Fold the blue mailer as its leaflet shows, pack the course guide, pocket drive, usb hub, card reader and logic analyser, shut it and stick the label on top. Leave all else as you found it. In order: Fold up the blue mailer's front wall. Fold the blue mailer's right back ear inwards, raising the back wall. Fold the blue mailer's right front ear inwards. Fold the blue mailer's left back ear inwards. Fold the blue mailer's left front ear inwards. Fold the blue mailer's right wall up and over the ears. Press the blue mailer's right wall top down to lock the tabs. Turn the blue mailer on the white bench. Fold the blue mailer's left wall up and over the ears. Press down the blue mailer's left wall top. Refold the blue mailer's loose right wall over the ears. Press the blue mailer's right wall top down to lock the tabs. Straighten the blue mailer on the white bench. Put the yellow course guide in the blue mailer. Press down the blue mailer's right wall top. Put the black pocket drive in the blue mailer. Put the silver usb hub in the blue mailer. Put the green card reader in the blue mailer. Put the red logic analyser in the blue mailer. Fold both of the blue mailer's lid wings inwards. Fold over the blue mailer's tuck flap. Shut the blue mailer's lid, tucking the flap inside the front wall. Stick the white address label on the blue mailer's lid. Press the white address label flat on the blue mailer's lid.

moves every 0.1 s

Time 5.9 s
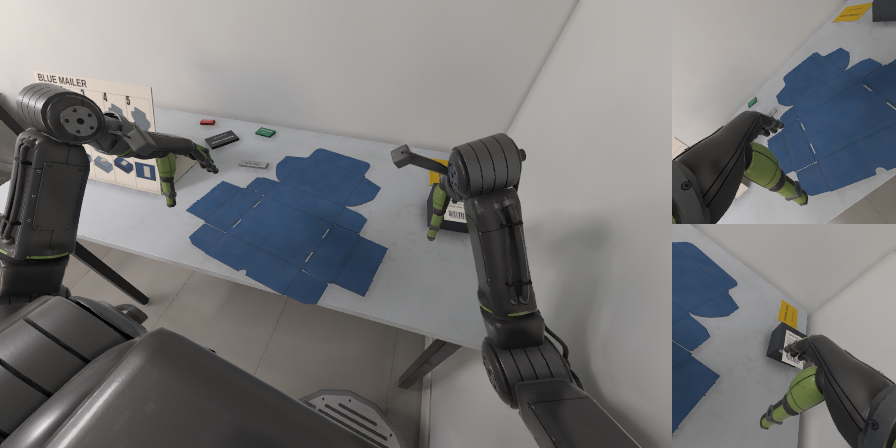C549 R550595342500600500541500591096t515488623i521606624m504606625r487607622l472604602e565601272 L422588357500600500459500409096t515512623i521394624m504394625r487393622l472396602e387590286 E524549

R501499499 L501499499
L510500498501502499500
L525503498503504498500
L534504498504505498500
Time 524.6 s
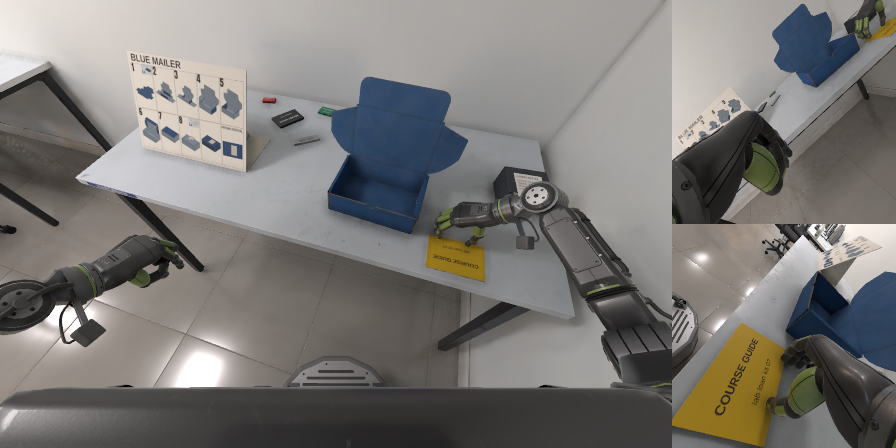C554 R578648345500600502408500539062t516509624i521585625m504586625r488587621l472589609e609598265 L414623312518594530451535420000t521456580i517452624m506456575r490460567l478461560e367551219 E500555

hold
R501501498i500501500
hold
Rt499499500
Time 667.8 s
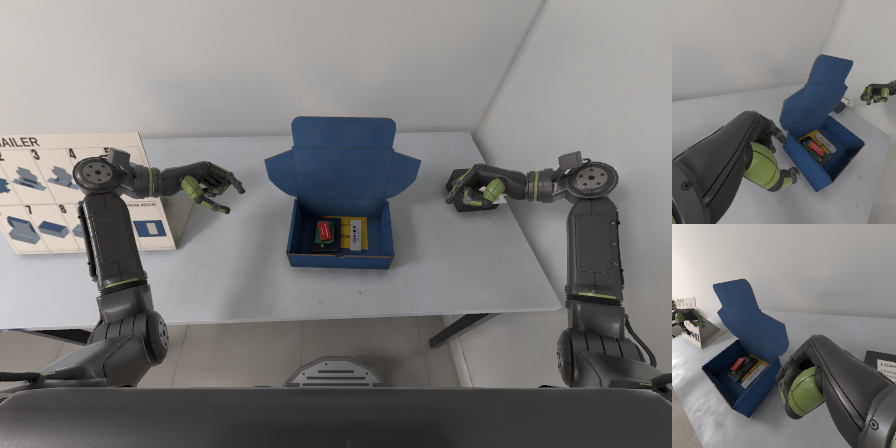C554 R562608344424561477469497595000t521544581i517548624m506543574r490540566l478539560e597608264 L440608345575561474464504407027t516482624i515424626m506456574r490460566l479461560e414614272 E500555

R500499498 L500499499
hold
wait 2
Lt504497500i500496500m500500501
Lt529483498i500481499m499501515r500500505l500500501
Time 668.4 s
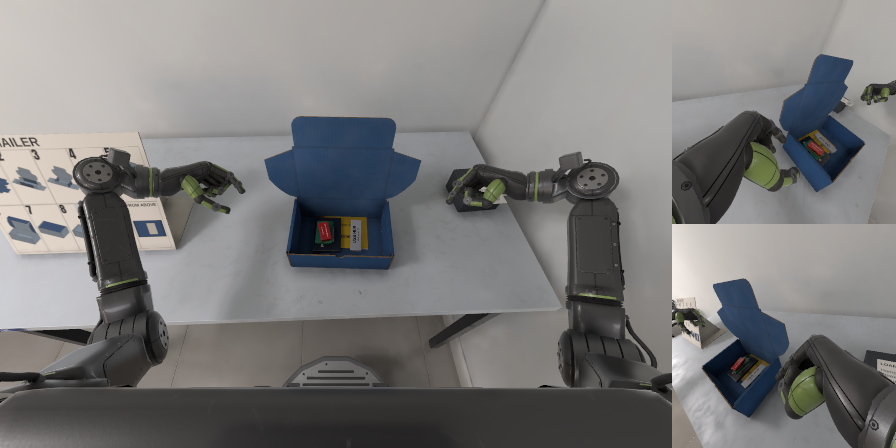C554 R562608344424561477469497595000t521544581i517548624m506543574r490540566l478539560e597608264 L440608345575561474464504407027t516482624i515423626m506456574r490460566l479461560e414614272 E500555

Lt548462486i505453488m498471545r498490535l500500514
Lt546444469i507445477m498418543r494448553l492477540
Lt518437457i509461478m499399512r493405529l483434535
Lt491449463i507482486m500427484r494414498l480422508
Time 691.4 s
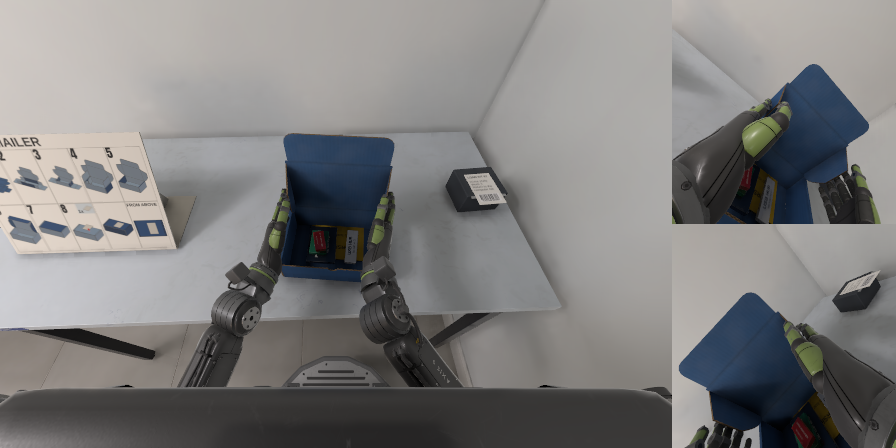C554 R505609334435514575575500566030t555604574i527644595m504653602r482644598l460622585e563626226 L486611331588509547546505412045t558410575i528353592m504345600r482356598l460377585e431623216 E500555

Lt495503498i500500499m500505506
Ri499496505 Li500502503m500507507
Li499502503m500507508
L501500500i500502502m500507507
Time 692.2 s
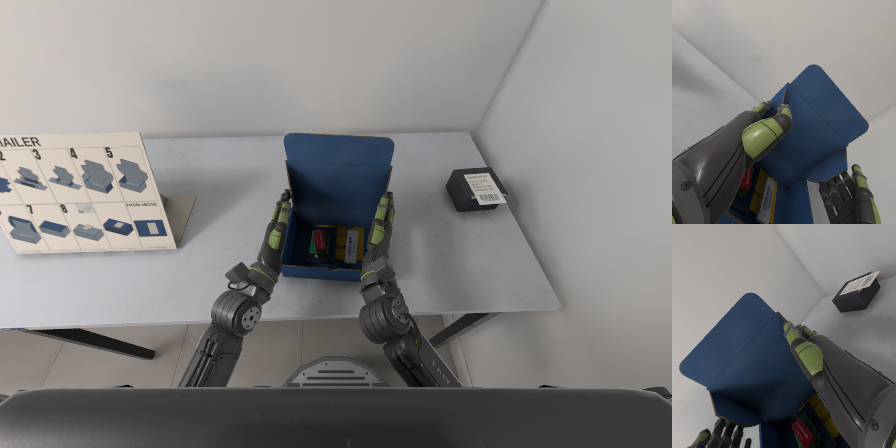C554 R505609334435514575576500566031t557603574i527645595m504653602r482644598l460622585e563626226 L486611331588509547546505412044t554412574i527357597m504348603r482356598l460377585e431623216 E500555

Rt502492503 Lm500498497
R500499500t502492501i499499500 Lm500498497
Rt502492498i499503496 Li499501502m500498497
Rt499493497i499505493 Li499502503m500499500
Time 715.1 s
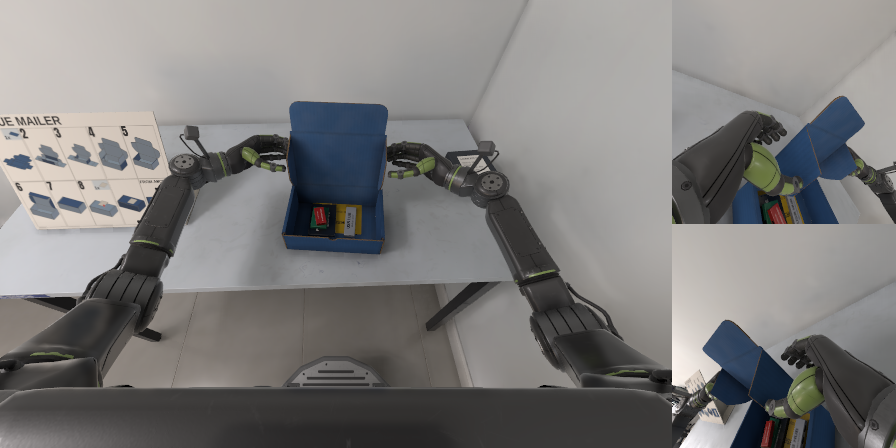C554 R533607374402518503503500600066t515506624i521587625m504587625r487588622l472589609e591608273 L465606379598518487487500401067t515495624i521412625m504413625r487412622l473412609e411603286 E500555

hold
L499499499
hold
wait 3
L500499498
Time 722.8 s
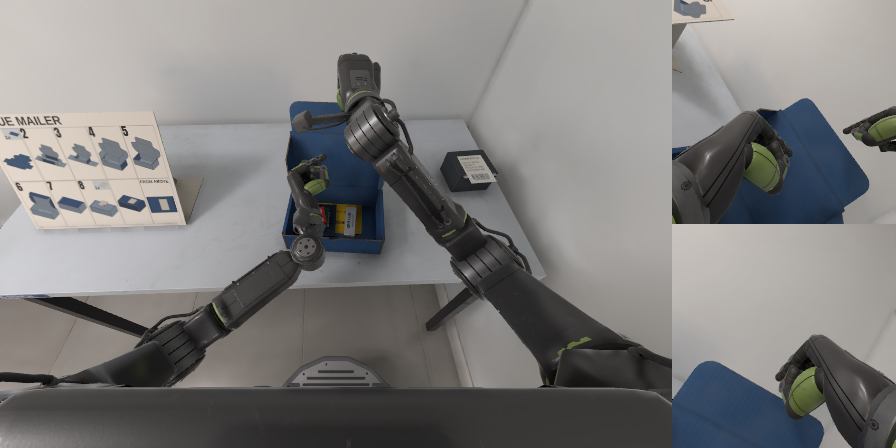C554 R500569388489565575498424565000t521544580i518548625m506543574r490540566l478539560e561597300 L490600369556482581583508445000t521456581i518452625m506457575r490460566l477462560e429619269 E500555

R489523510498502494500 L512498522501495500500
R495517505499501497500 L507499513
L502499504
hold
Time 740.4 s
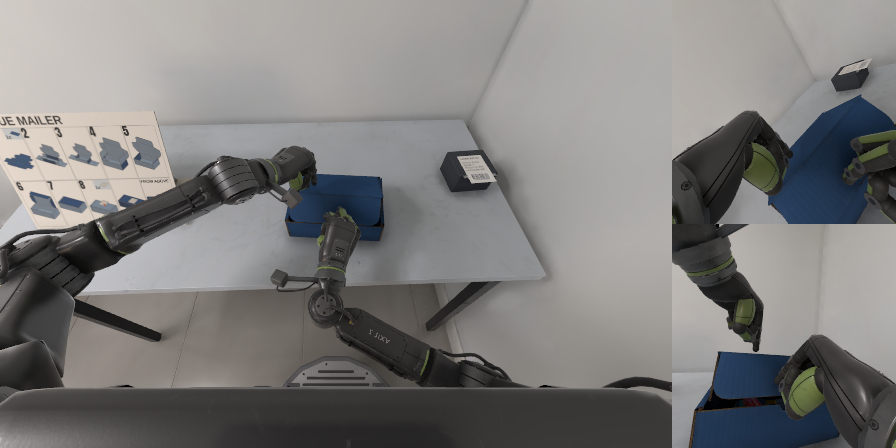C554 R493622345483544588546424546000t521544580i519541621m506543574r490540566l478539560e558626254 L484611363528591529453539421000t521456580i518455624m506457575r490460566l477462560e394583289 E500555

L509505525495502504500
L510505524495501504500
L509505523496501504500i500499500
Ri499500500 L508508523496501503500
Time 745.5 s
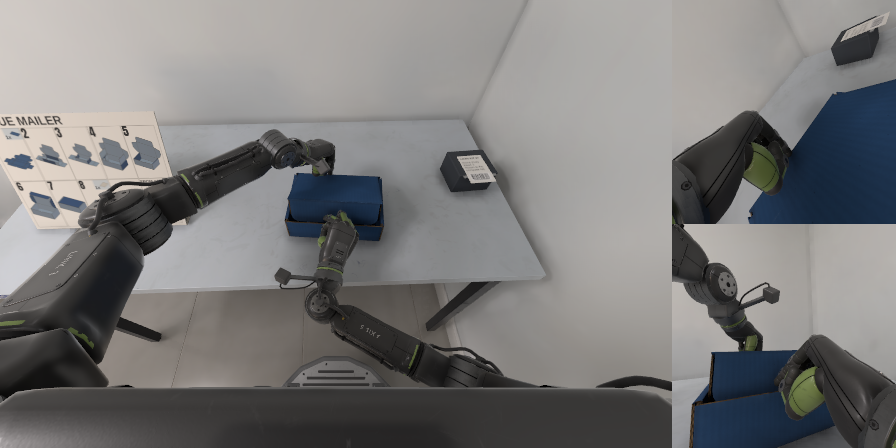C554 R494629349482537591554427541000t521544580i519538620m506543574r490540566l478539560e554625257 L493630389518597515446522419000t521455580i517452624m506457575r490460566l477462560e419579308 E500555

hold
Ri499503501
Ri499503502 Li499500500
Li500501500
hold
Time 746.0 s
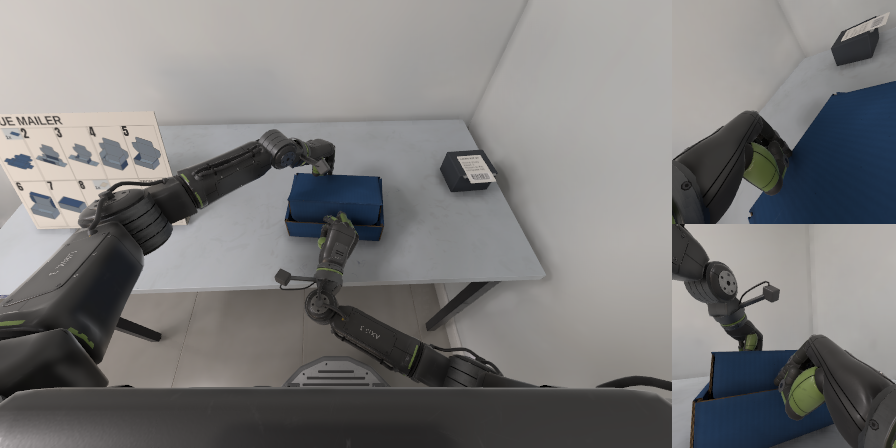C554 R493630348482537591554427541000t521544580i519539621m506543574r490540566l478539560e554625256 L493630389518597515446522419000t521455580i517452624m506457575r490460566l477462560e419579308 E500555

Ri499503501
L500503498i500499500
Ri499504502 L499499497
Ri498505502 L499493494
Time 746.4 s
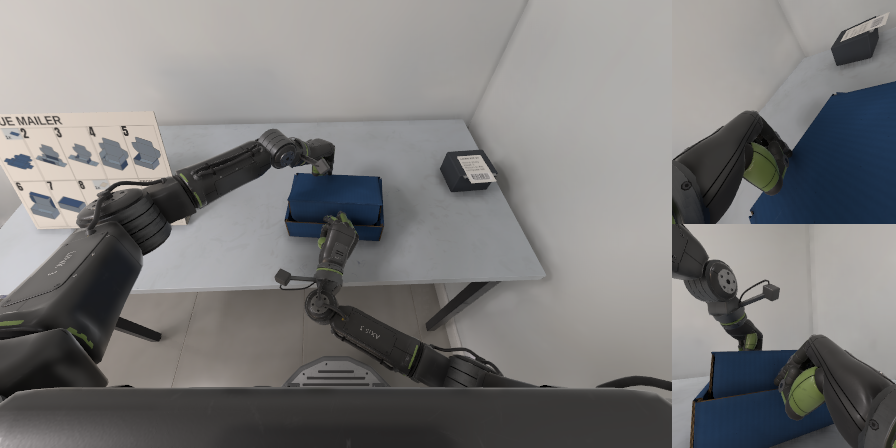C554 R493630348482538591554427541000t521544580i519539621m506543574r490540566l478539560e554625256 L492629389518597514446522419000t521456580i517452624m506457575r490460566l477462560e419578307 E500555

L498489483i499498501
Ri498505502 L498486472
R501499499i499503501 L497486464501499498500
L498487462503498496500
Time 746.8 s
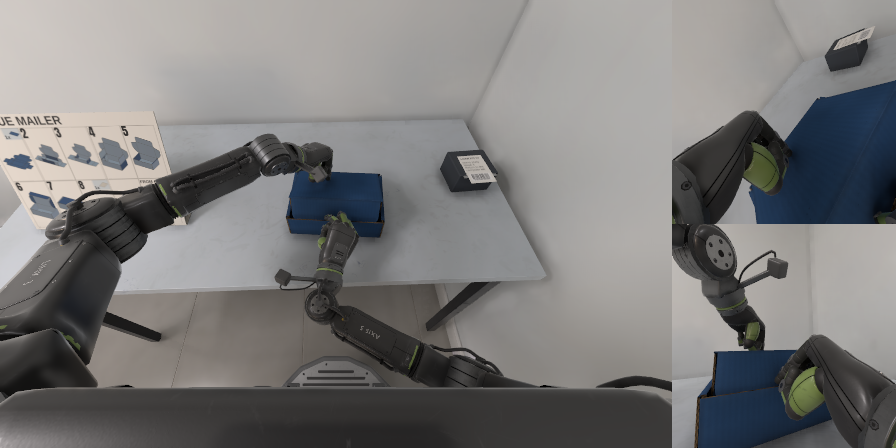C554 R494630348482537591554427541000t521544580i518543622m506543574r490540566l478539560e554625256 L491624377520597516447524419000t521456580i517451625m506457575r490460566l477462560e410579303 E500555

L498488464504498496500
L499489469504498496500i499500500
L500493477503498496500i500501500
Ri499501500 L500498485503499497500
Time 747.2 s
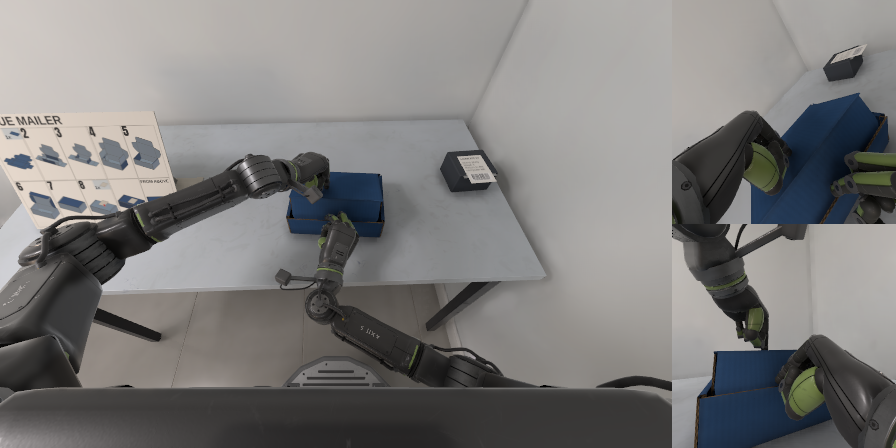C554 R494630348482537591554427541000t521544580i518543622m506543574r490540566l478539560e554625256 L491620366525594522452532419000t521455580i517450625m506457575r490460566l477462560e402584296 E500555

Ri499500500 L501500493e496501496
L501500497500500500500i500503499
Li500503499
Ri500499500 Li500504499
Ri500498499
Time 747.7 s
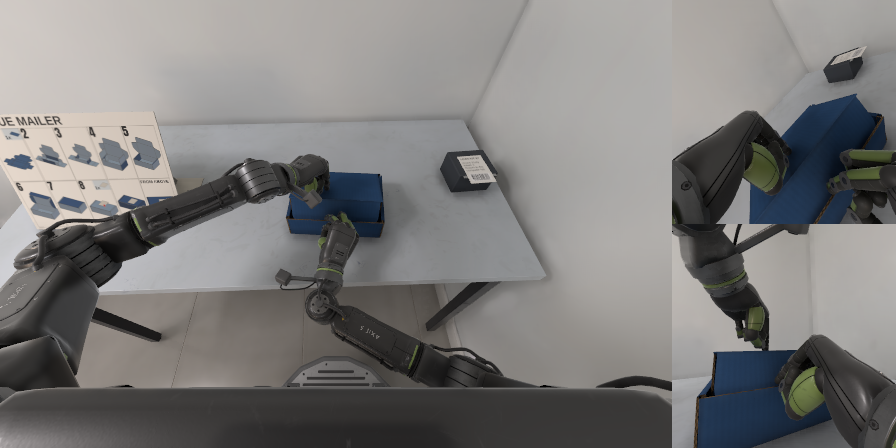C554 R494630348482537591554427541000t521544580i518542622m506543574r490540566l478539560e554625256 L491620365525594523452533419000t521455580i517448626m506457575r490460566l477462560e401584294 E500555

Ri500497499 Li501505498
Ri499502501 Li501506498
Ri499506503
Ri499507503 Li500502499
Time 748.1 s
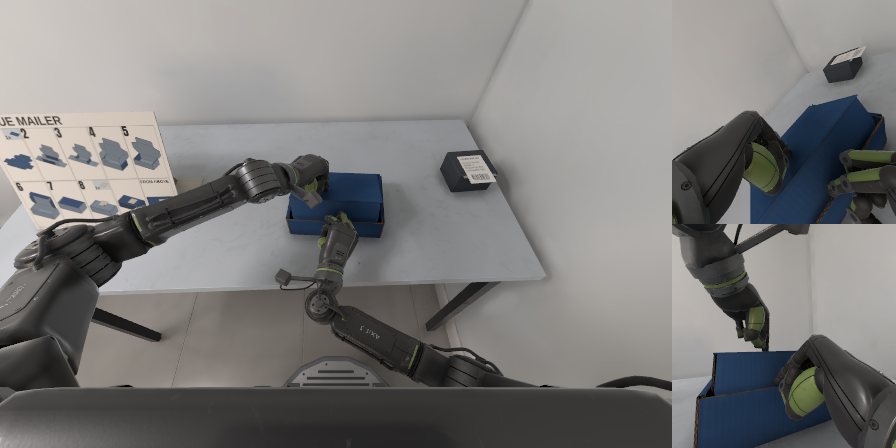C554 R494630348482538591554427541000t521544580i518541622m506543574r490540566l478539560e554625256 L491620365525594523452533419000t521456580i517453624m506457575r490460566l477462560e401584295 E500555

R501499498i499507503 L501499498
R501498495i498508503 L502499498i500501500
R501497492 Li500501500
R502495489
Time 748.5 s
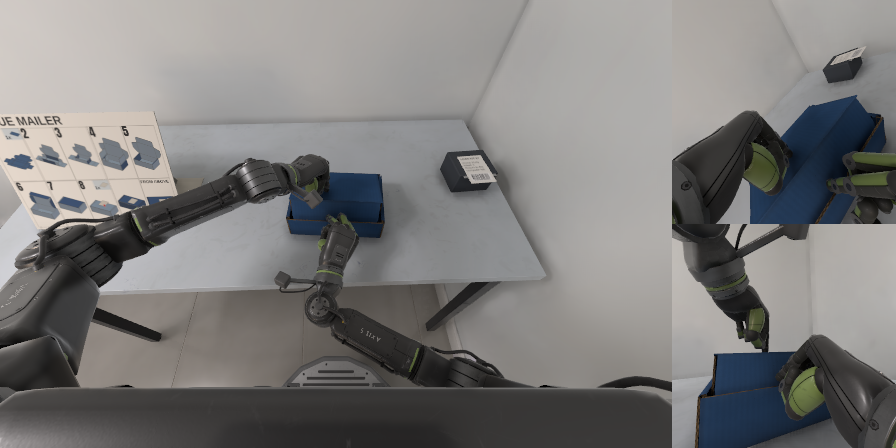C554 R494629347482538591554427541000t521544580i517549625m506543574r490540566l478539560e555625255 L491620365525594523452533419000t521456580i517453624m506457575r490460566l477462560e401584295 E500555

R504494487i500499500 L501500498
R508494488 L501502498i500501500
R510495490 L501504497
R512495492e512501497 L501507497i500501500
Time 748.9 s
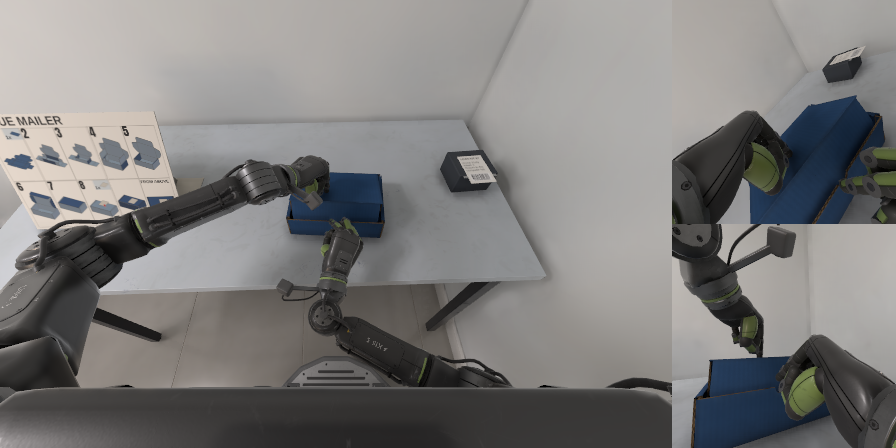C554 R496627342482538591554427541000t521544580i517548625m506543574r490540566l478539560e558626251 L491621364525594523452533419000t521456580i517453624m506457575r490460566l477462560e401585294 E500555

R510495494 L501507497
R506497497 L501507497
L501507497
L501507498
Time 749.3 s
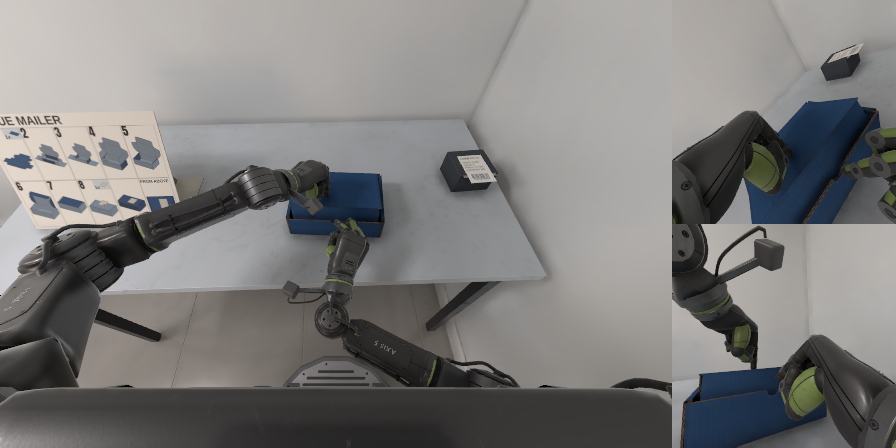C554 R499626341482538591554427541000t521544580i517548625m506543574r490540566l478539560e561626251 L491624363525594523452533419000t521455580i517453624m506457575r490460566l477462560e401586293 E500555

L501506498
L501506498
L501507497
L501507497
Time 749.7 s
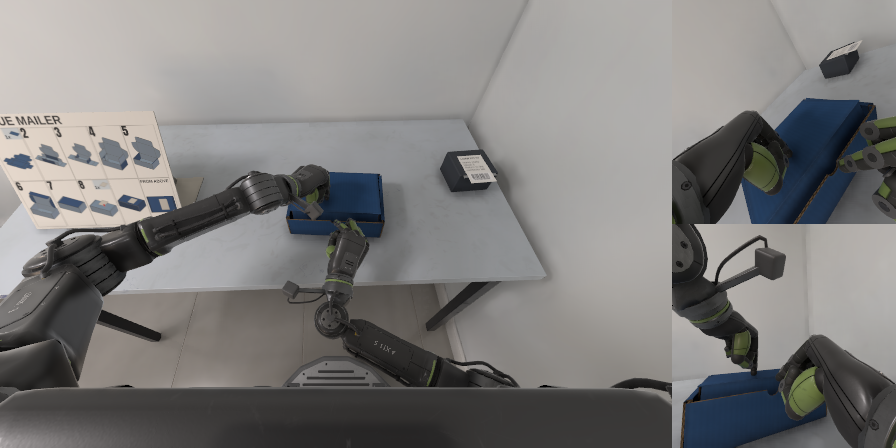C554 R499626341482538591554427541000t521544580i517548625m506543574r490540566l478539560e561626251 L491627363525594523452533419000t521455580i517453624m506457575r490460566l477462560e401588292 E500555

L501505498
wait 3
Li500501500
hold
R501499499 Li499500500
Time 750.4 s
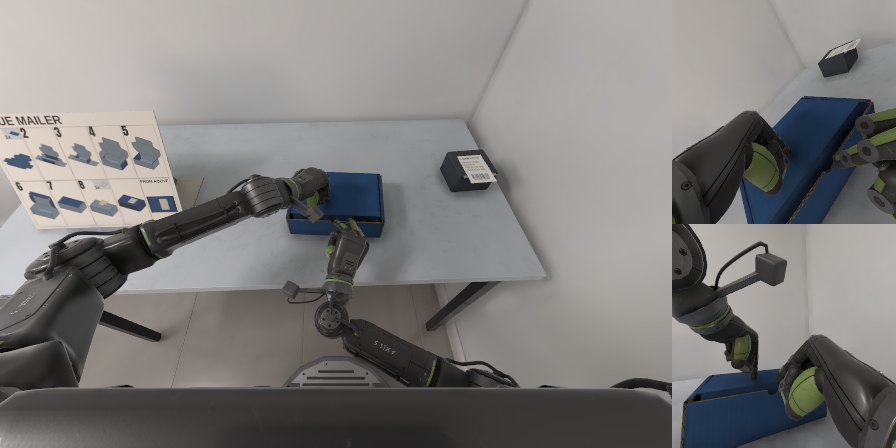C554 R499626341482538591554427541000t521544580i517548625m506543574r490540566l478539560e561626251 L491629363525594523452533419000t521455580i517453624m506457575r490460566l477462560e402589292 E500555

Li500499500
hold
hold
L500502499i499498501
L500504499
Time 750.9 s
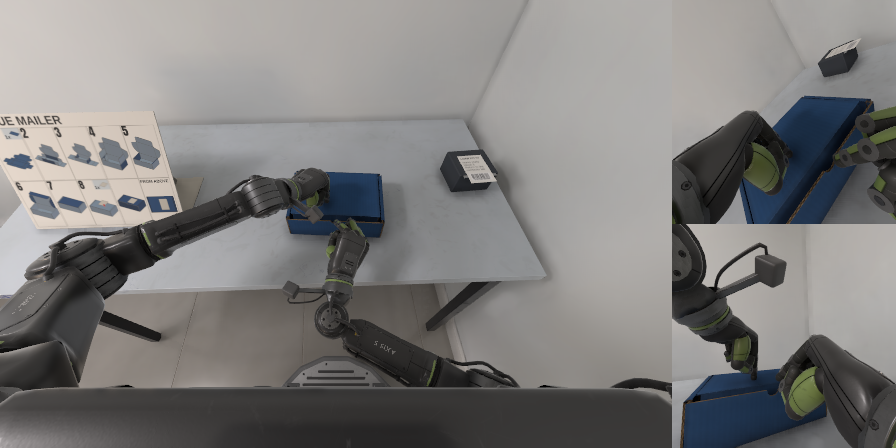C554 R499626341482538591554427541000t521544580i517548625m506543574r490540566l478539560e561626251 L491629363525594523452533419000t521456580i517453624m506457575r490460566l477462560e402589292 E500555

L500504499i499497501
L500503499
L500503499
L501503499
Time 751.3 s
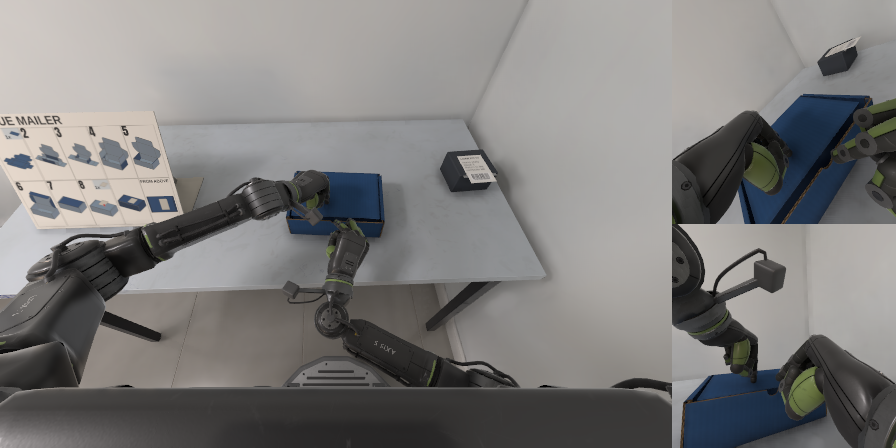C554 R499626341482537591554427541000t521544580i517548625m506543574r490540566l478539560e561626251 L491630363525594523452533419000t521456580i517452625m506457575r490460566l477462560e402590292 E500555

hold
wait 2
L501501499i500499500
L501499499
L500496499
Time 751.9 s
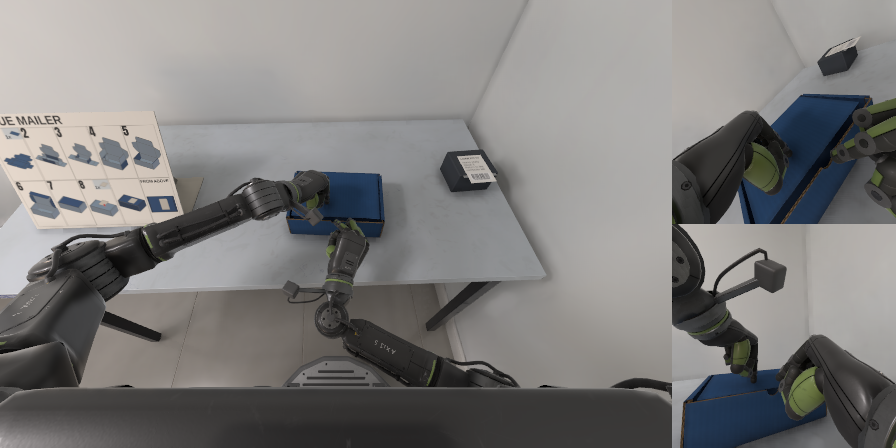C554 R499626341482538591554427541000t521544580i517548625m506543574r490540566l478539560e561626251 L491631363525594523452533419000t521456580i517453624m506457575r490460566l477462560e402590291 E500555

R501499499 L500494499i499498501
L501492499
L501492498i500499500
L501492498
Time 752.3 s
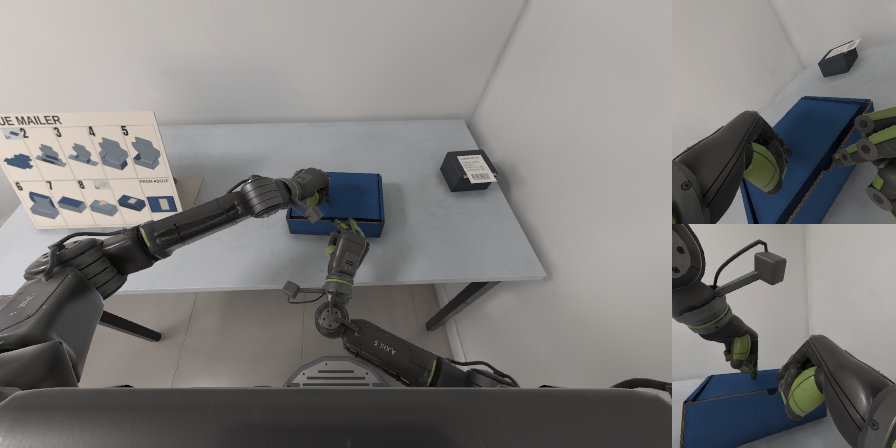C554 R499626341482537591554427541000t521544580i517548625m506543574r490540566l478539560e561626251 L491628362525594523452533419000t521456580i517451625m506457575r490460566l477462560e401589292 E500555

L501492499
L501491500
L501491500
L501494499
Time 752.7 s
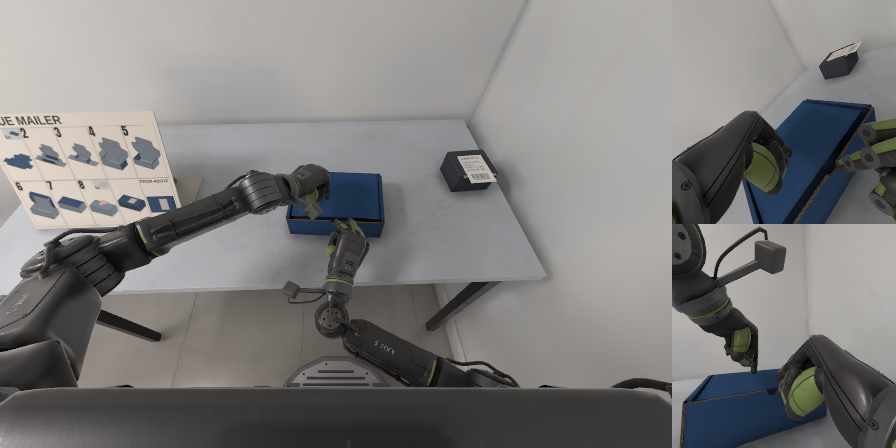C554 R499626341482538591554427541000t521544580i517548625m506543574r490540566l478539560e561626251 L491625362525594523452533419000t521455580i517452624m506457575r490460566l477462560e401588292 E500555

hold
hold
hold
R511491498499500498500 L495490502
R521483498497499496500 L490482506
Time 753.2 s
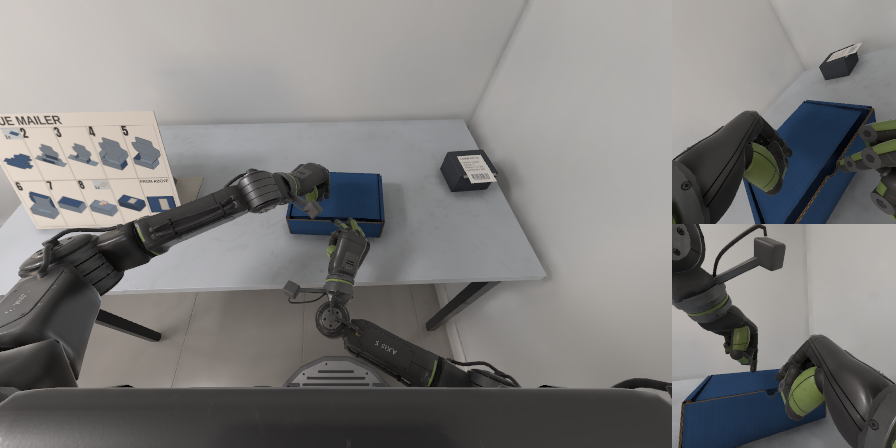C554 R500625341483538591554426541000t521544580i517548625m506543574r490540566l478539560e563626250 L490624363525594523452533419000t521455580i517452624m506457575r490460566l477462560e400587292 E500555

R527480499496499494500 L487478507501501499500e488482503
R528481500496499493500 L486481506501502498500
R529484502496499492500e529492501 L482486508502503497500
R529486504495498491500 L478492510504505496500
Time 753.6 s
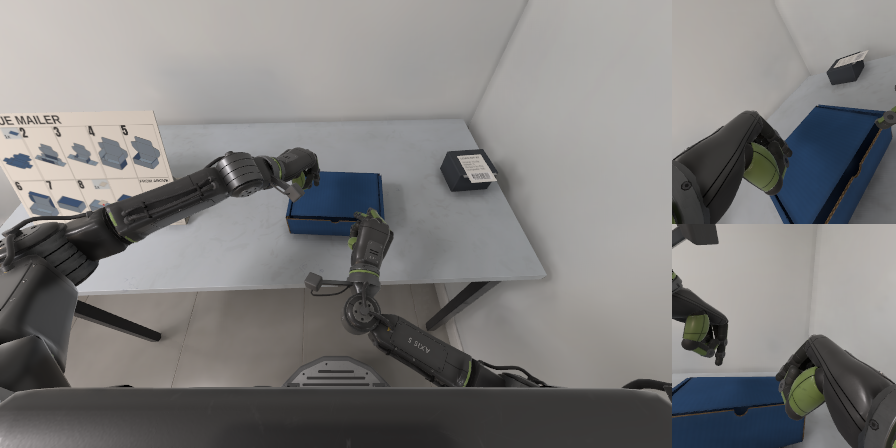C554 R512618341485546588545424547000t521544580i517548625m506543574r490540566l478539560e574624249 L484616366528593524451535421000t521455580i517452624m506457575r490460566l477462560e394579292 E500555

R530486505495498491500 L476495511504507495500
R529487504495498491500 L477495511504507494500
R527487504495499491500 L479494511504506494500
R526488504495499492500 L481496509504505495500
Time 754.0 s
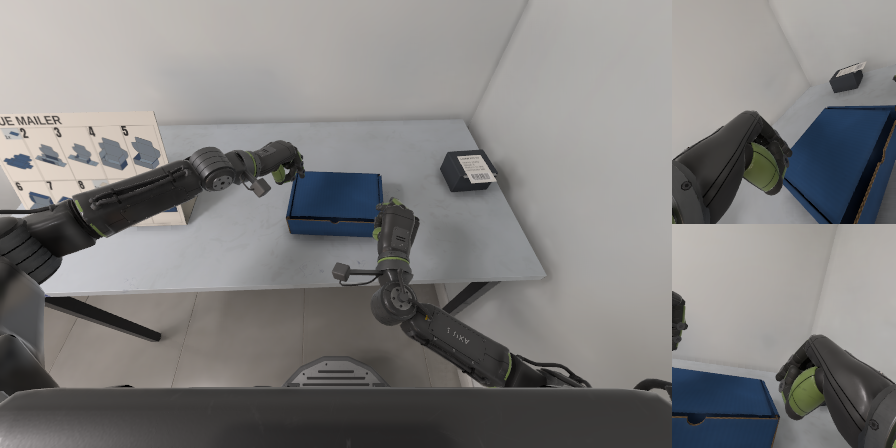C554 R524613343490554583533423554000t521544580i517548625m506543574r490540566l478539560e586619250 L474614371538589526446544428000t521455580i517452624m506457575r490460566l477462560e388572290 E500555

R519491502497499494500 L486496507503503496500
R509495500 L493498503
L499499500
hold
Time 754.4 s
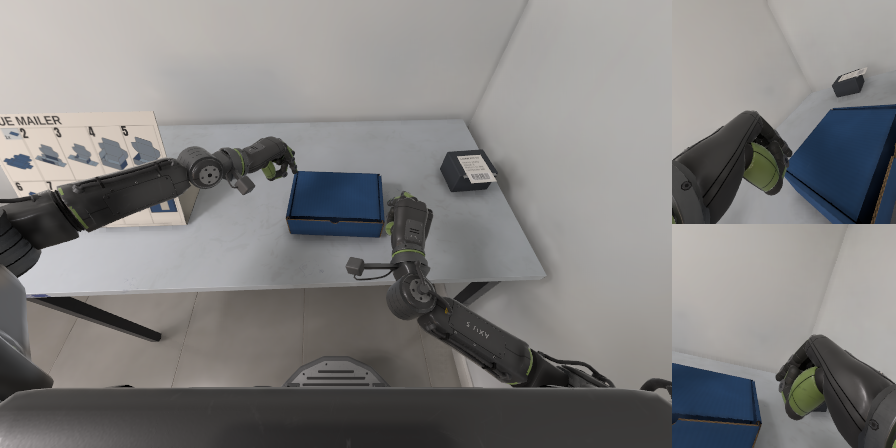C554 R529611344492557582528423557000t521544580i517548625m506543574r490540566l478539560e591616251 L470613373542587527446548431000t521455580i517452624m506457575r490460566l477462560e386567290 E500555

hold
hold
R501499500
R502499503
R504499508501499498500
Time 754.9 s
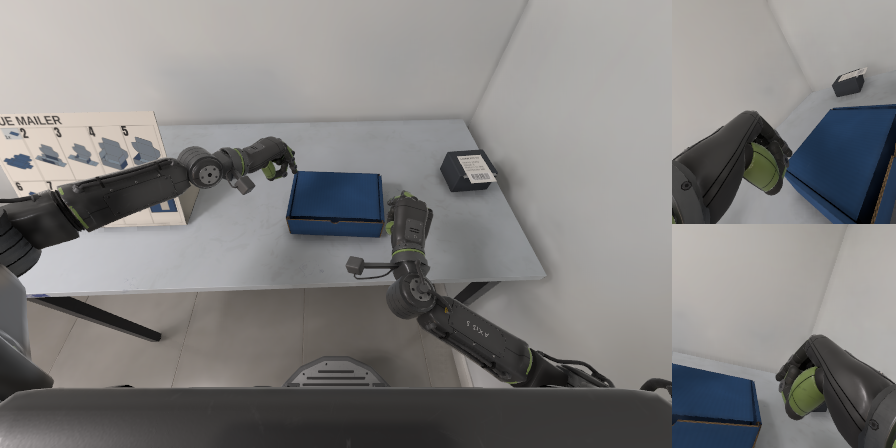C554 R529611344492557582529423557000t521544580i517548625m506543574r490540566l478539560e591616251 L470614374542587527446548431000t521455580i517452624m506457575r490460566l477462560e386567290 E500555

R506499514501498497500e500500501
R510499519502498496500e497502498
R514500524503497495500e497502497
R519501528503497494500e497502498
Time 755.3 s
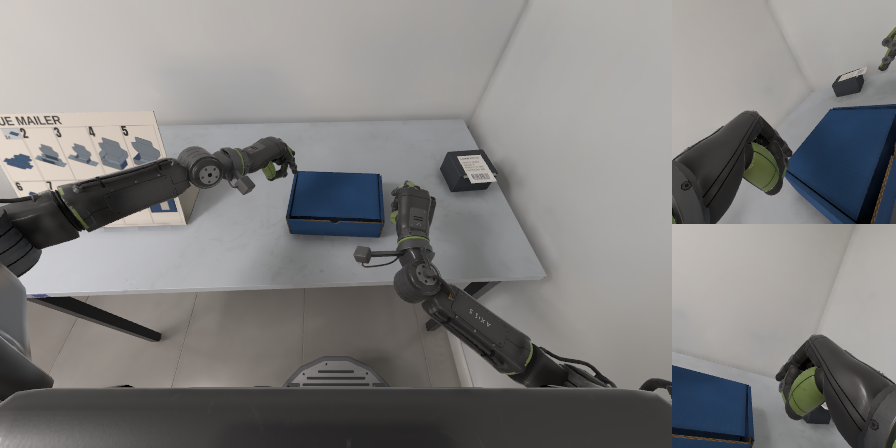C554 R533611353493555583522420555000t521544580i517548625m506543574r490540566l478539560e590617251 L470614373542587527446548431000t521455580i517452624m506457575r490460566l477462560e386567290 E500555

R525502530502497493500e496502497
R531502531502496493500e496503497
R538503530502496493500e496503496
R544505527502496493500e496503496
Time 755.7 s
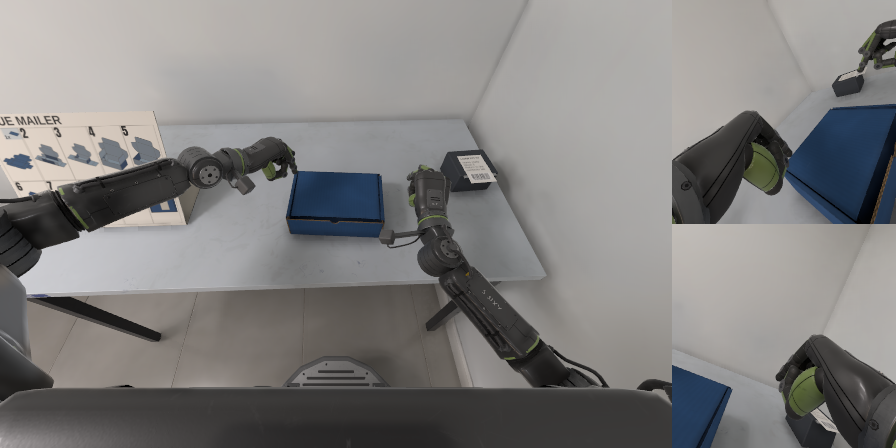C554 R546612367494554584510416554000t521544580i517548625m506543574r490540566l478539560e589618250 L470614373542587527446548431000t521455580i517452624m506457575r490460566l477462560e386567290 E500555

R549507522502497494500e496503495
R554508517502497495500e495503495
R556509510502497496500
R556509503502497497500
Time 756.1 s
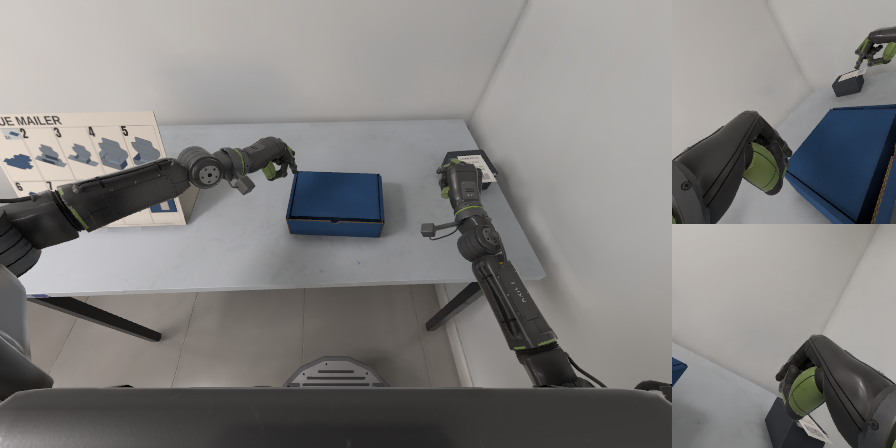C554 R568616375494552585501415552000t521544580i517548625m506543574r490540566l478539560e588619247 L470614373542587527446548431000t521455580i517452624m506457575r490460566l477462560e386567290 E500555

R555510497503497497500
R552509492503498498500e493504495
R547509487503498499500
R543506484504499499500
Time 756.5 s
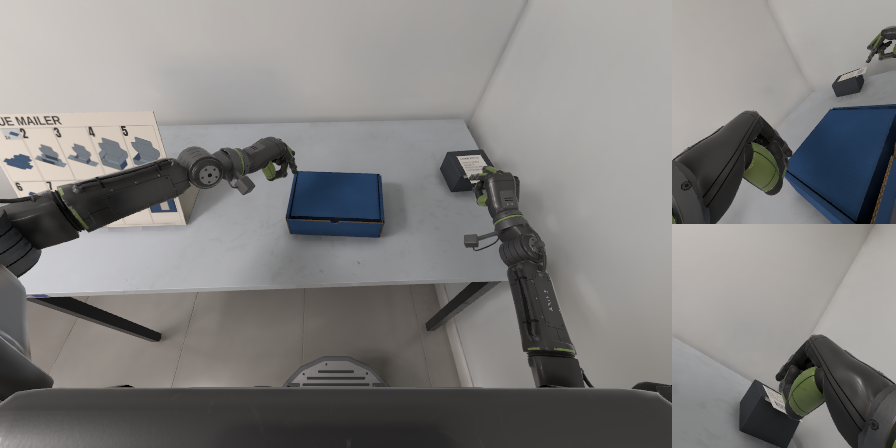C554 R591620372492549587496413549000t521544580i517548625m506543574r490540566l478539560e586620245 L470614373542587527446548431000t521455580i517452624m506457575r490460566l477462560e386567290 E500555

R536506483503499500500
R529505484503499500500e497501497
R522504486503500500500
R514502490
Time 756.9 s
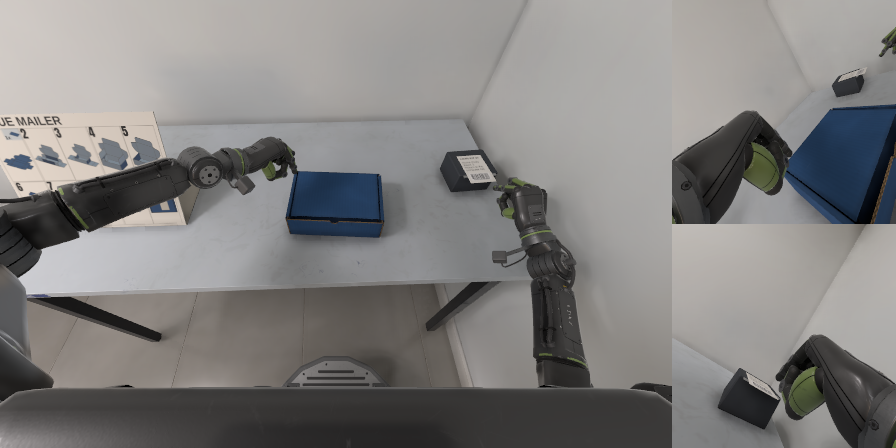C554 R604623366491544589496410544000t521544580i517548625m506543574r490540566l478539560e584620243 L470614373542587527446548431000t521455580i517452624m506457575r490460566l477462560e386567290 E500555

R508500494501500500500
hold
hold
hold
hold
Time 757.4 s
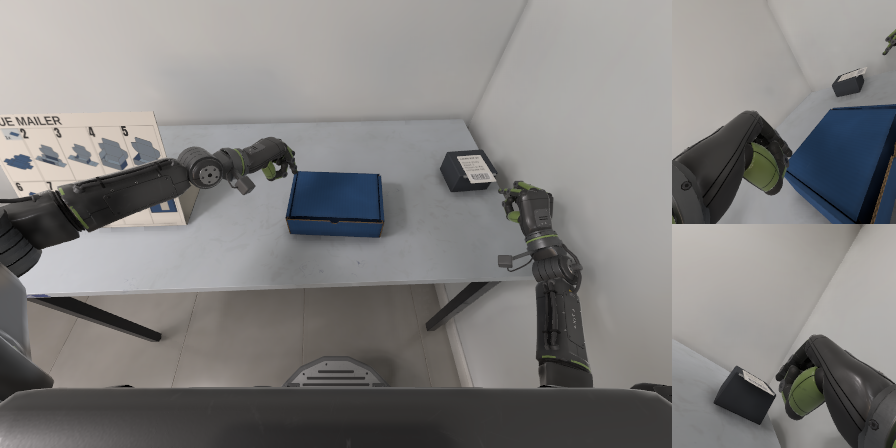C554 R606623364491544590496410544000t521544580i517548625m506543574r490540566l478539560e585620242 L470614373542587527446548431000t521455580i517452624m506457575r490460566l477462560e386567290 E500555

hold
R498498499
hold
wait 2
Rt500501503i500504501m500500501
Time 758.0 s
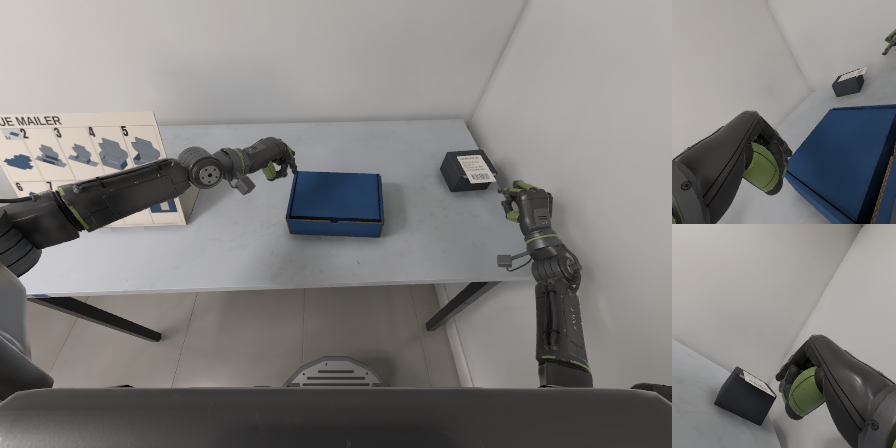C554 R605623364491544589496410544000t521544580i517548625m506543574r490540566l478539560e585620242 L470614373542587527446548431000t521455580i517452624m506457575r490460566l477462560e386567290 E500555

Rt499498520i499519504m500502513
Rt497479539i500539504m499512534
Rt496455538i505545500m499542546l501500499
Rt496452522i505536496m501554534
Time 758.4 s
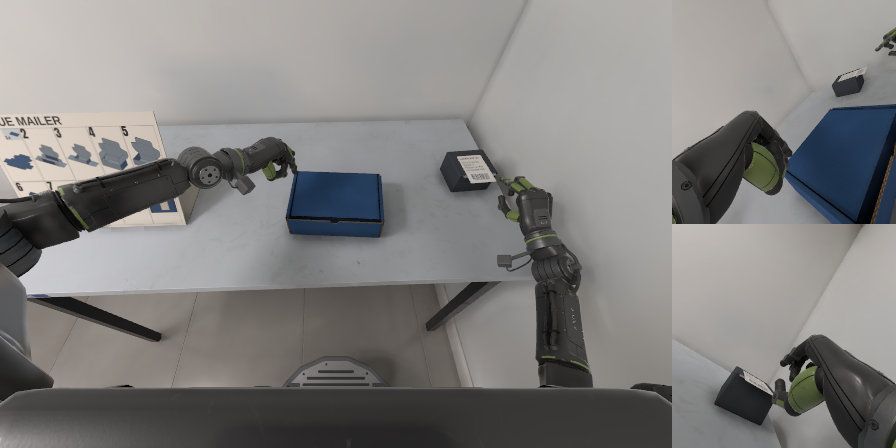C554 R605623364491544589496410544033t517524620i518586629m505558612r490540566l478539560e585620242 L470614373542587527446548431000t521455580i517452624m506457575r490460566l477462560e386567290 E500555

Rt498466504i506520495m502543513l501500500
Rt499484498m501525502
Rt500493498m500511500
Rt500497499
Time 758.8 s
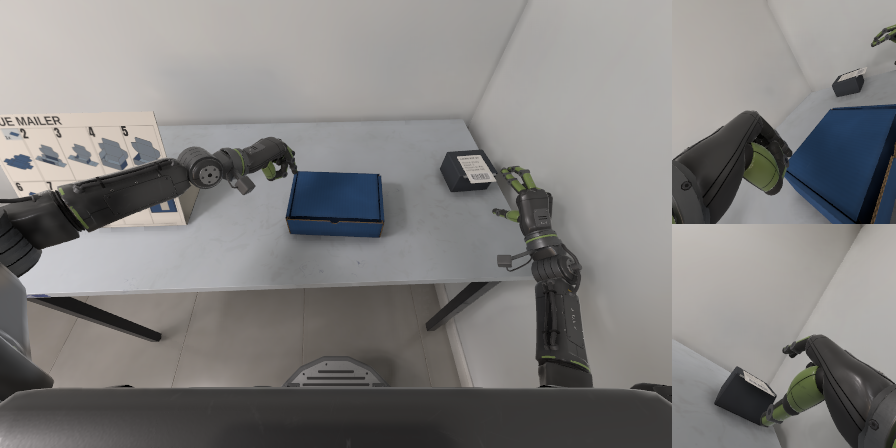C554 R605623364491544589496410544096t515489623i523602626m506605626r490540566l478539560e585620242 L470614373542587527446548431000t521455580i517452624m506457575r490460566l477462560e386567290 E500555

Rt500501500i500501499m500500499
R499502504t500516502i500491500m500489500
R498507512t500516501m500488500
R497510518t500513500i501493499m500488500
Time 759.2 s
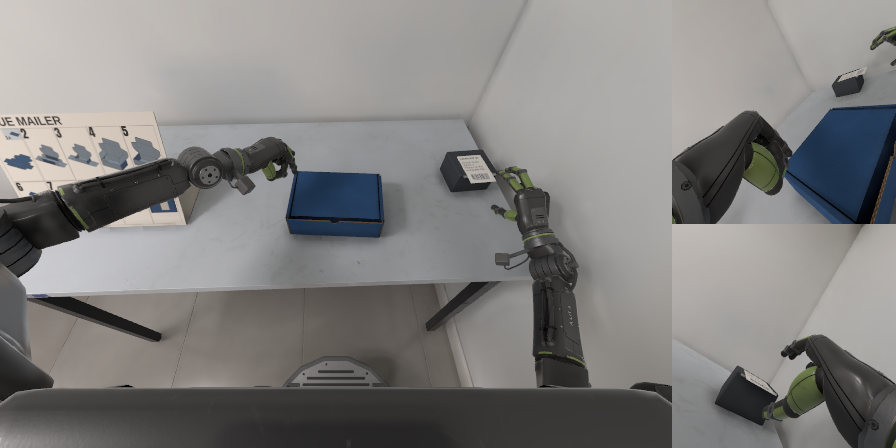C554 R605625367491544590496410544079t515501625i523593626m506596625r490540566l478539560e584620245 L470614374542587527446548431000t521455580i517452624m506457575r490460566l477462560e386567290 E500555

R498511519t500510500i501492499m500488500
R498512518t500514500i500490500m500488500
R498513517t500514500i500489500m500488500 L500498498
R498510517t500511500i500488500m500488500
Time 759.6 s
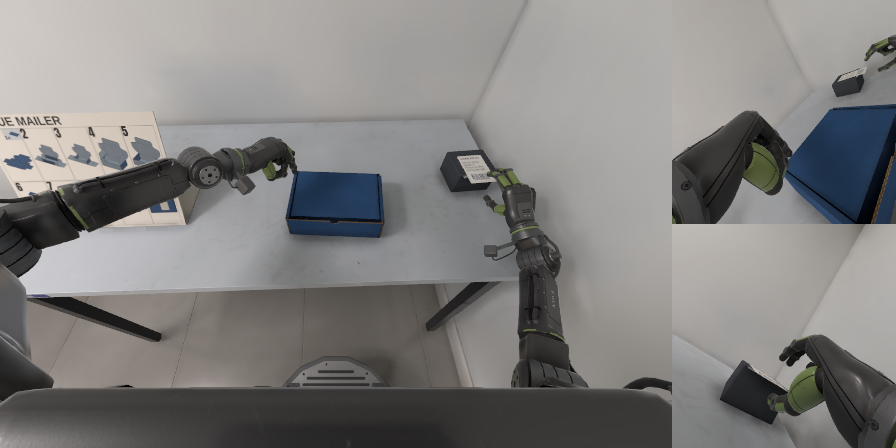C554 R604631375491544590496410543051t515516625i524582626m506581625r490540566l478539560e581620255 L470614373542587527446548431000t521455580i517452624m506457575r490460566l477462560e386567290 E500555

R498506519t500502500i500489500m500493500
R498503517t500502500i500494500m500495500
R499501511t500502499i500498499m500498499
R499499507t501514497i499494498m500493498r500500498l500501498
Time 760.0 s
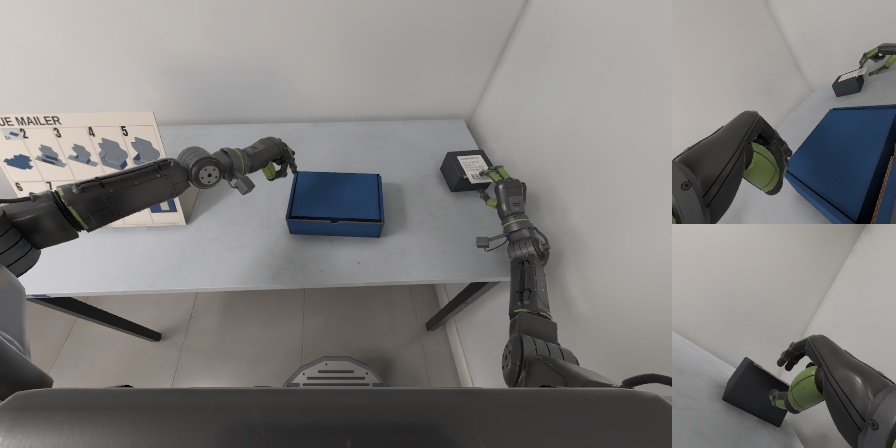C554 R604633382491544590496410543037t515521624i524572625m506573625r490540566l478539560e580618263 L470614373542587527446548431000t521455580i517452624m506457575r490460566l477462560e386567290 E500555

R499498507t500504499i500497499m500498499r500500499l500500499
R499498505t500509498i499494499m500495499r500500498l501500498
Rt499494501i500503501m500502501r500500501l501500501
hold
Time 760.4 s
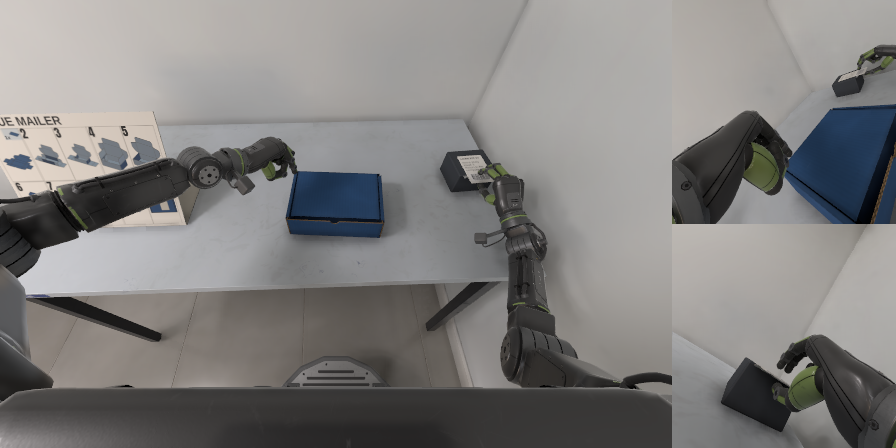C554 R603633385491544590496410544024t516529623i523567624m506569624r490540565l479539558e580617266 L470614373542587527446548431000t521455580i517452624m506457575r490460566l477462560e386567290 E500555

Ri501504501
Rt500497501
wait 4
R501499499
hold
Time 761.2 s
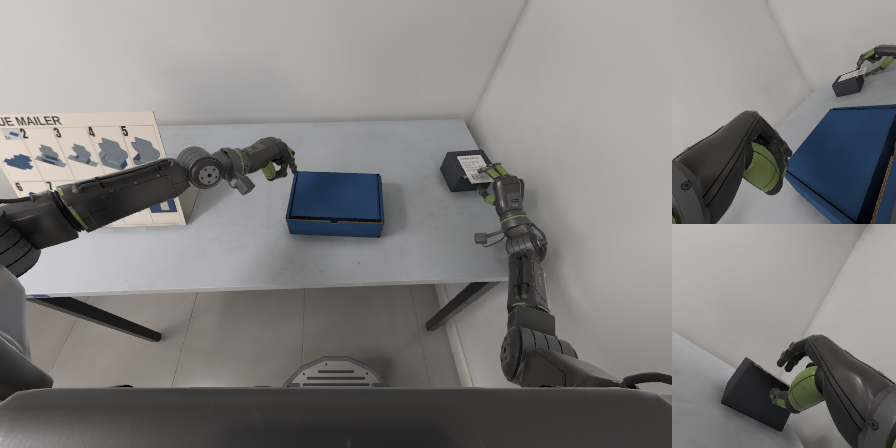C554 R603633384491544589496410544034t515522624i524571625m506571625r490540566l479539559e580617266 L470614373542587527446548431000t521455580i517452624m506457575r490460566l477462560e386567290 E500555

hold
Rt500502500i500499500
Rt500506500i500495500m500496500
hold
Rt500505500i500495500m500496500
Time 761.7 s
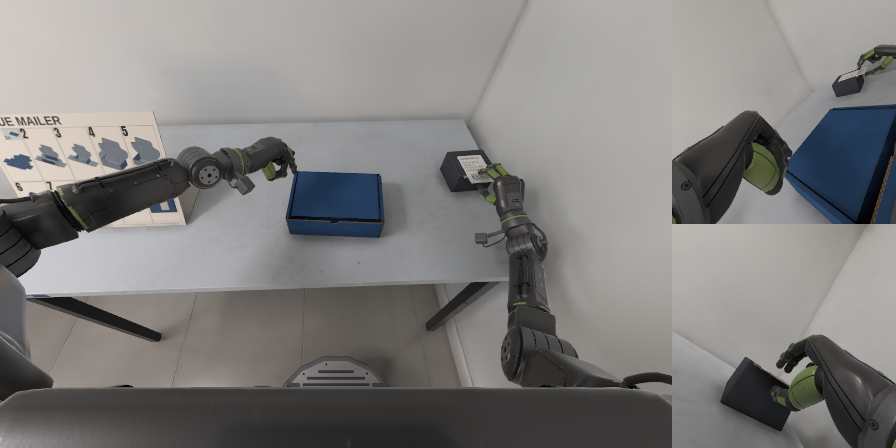C554 R604633384491544589496410544026t515527624i524567625m506568625r490540566l479539559e580617266 L470614373542587527446548431000t521455580i517452624m506457575r490460566l477462560e386567290 E500555

Rt500504500i500495500m500496500
Rt500504500i500495500m500496500
Rt500504500i500495500m500496500
Rt500504500i500495500m500496500
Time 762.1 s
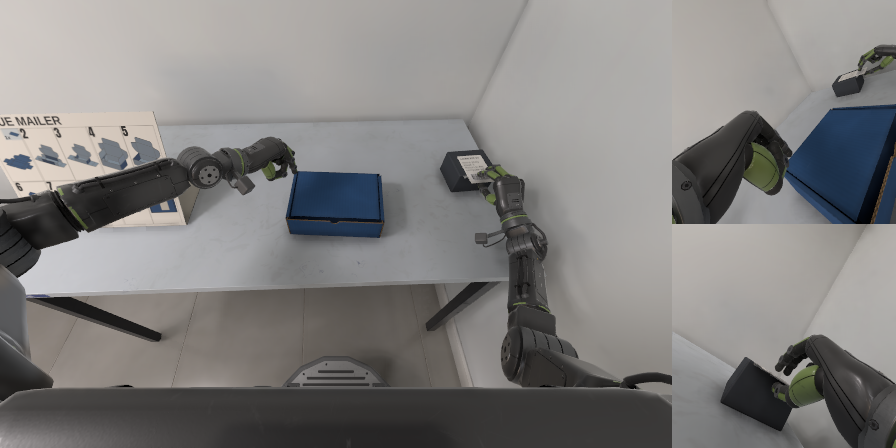C554 R604633384491544589496410544016t515532624i524561625m506564625r490540566l479539559e580617266 L470614373542587527446548431000t521455580i517452624m506457575r490460566l477462560e386567290 E500555

Rt500504500i500495500m500496500
Rt500504500i500495500m500496500
Rt500505500i500495500m500496500
Rt500505500i500495500m500496500
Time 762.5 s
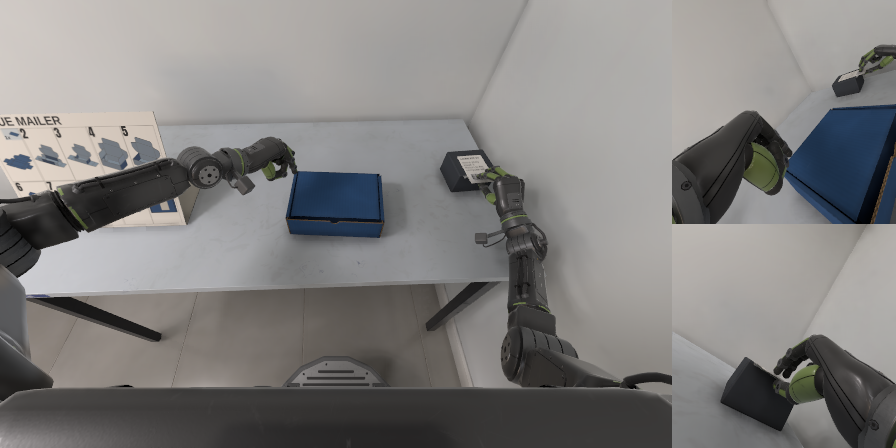C554 R604633384491544589496410544005t515537625i524555626m506558625r490540566l479539559e580617266 L470614373542587527446548431000t521455580i517452624m506457575r490460566l477462560e386567290 E500555

Rt500505500i500495500m500496500
Rt500500499i499499499m500495500
Rt500500499m500495500
Rt500504499i499496499m500501500
